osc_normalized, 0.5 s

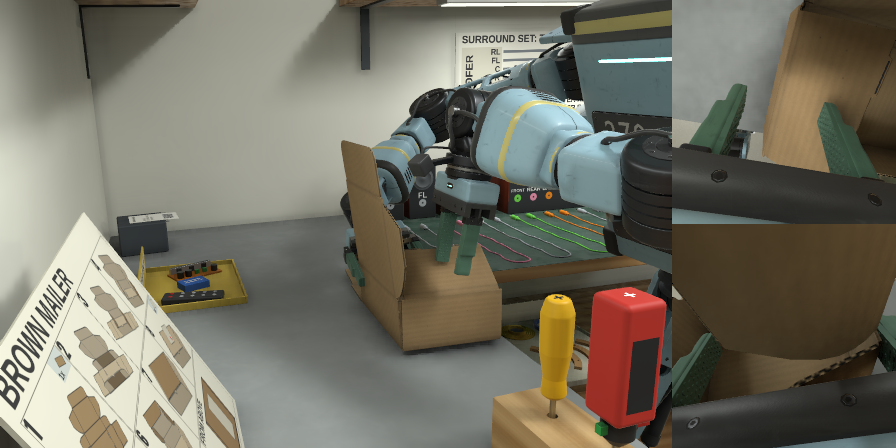R 458 -177 883, 2 94 -34, 100 -5 -8, 110. L 438 16 959, 18 0 -98, -2 -100 -1, 59. Base. Camera 819 807 1230, -25 -94 -24, -96 26 -3

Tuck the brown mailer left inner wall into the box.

[0.000, 0.000, 0.000, 0.000, 0.000, 0.000, -1.00, -0.008, -0.104, -0.144, 0.000, 0.000, 0.000, -0.09, 0.000, 0.000, 0.000]
